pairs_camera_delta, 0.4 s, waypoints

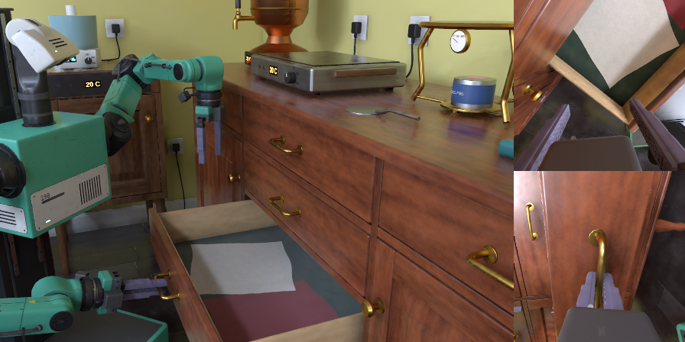R -216 260 1069, 82 5 57, -22 95 23, 9. L -125 -44 1295, 0 95 32, -39 29 -87, 80. Camera 1077, 0 -95 -32

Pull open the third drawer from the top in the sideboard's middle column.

R: position x=-66 y=+10 z=-24 rotation rx=+0.1 ry=-0.3 rz=+0.5 grip=-9 | L: position x=+0 y=+0 z=+0 rotation rx=+0.1 ry=+0.0 rz=-0.1
